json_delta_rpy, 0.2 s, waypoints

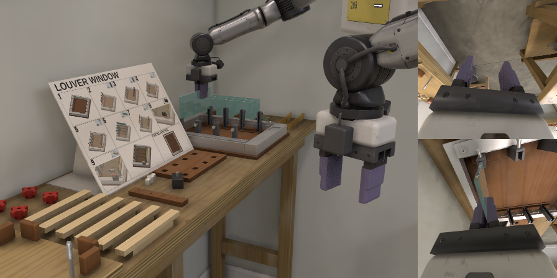R 386 -613 137, 0 0 -100, -83 56 0, 4. L 266 400 200, 0 1 -100, -57 82 1, 52. Base. Camera 527 1003 453, -10 -95 -28, -99 10 0

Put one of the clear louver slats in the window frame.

{"right": {"position": {"x": 0.0, "y": 0.0, "z": -4.0}, "rotation": {"roll": -0.2, "pitch": -0.1, "yaw": -0.4}, "grip": 0.02}, "left": {"position": {"x": 0.1, "y": 0.0, "z": 0.0}}, "base": {"forward": -0.3, "left": -0.3, "turn_left": 0.0}}
